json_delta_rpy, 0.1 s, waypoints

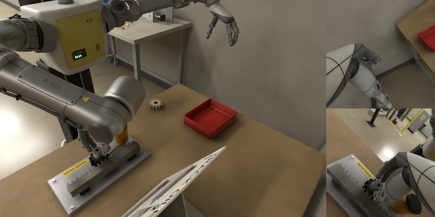R 577 -325 80, 0 -1 -100, -99 -13 0, 32, tips 15 27 134, 25 75 135, 7 75 135, -11 44 71. L 608 365 211, 0 0 -100, -100 0 0, 104, tips 9 10 133, 25 -112 135, 7 -113 135, -11 -113 131. Base. Camera 967 -545 542, -47 64 -61, 80 60 1

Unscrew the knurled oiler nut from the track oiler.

{"right": {"position": {"x": 0.5, "y": -1.0, "z": -0.8}, "rotation": {"roll": 0.3, "pitch": 0.1, "yaw": -44.4}, "thumb": {"thumb_x": -0.1, "thumb_y": 0.1, "thumb_z": 0.0}, "index": {"index_x": 0.0, "index_y": -0.2, "index_z": 0.0}, "ring": {"ring_x": 0.0, "ring_y": -0.1, "ring_z": -0.9}}, "left": {"position": {"x": -0.4, "y": -0.4, "z": 0.2}}, "base": {"forward": -0.1, "left": -0.1, "turn_left": 0.0}}
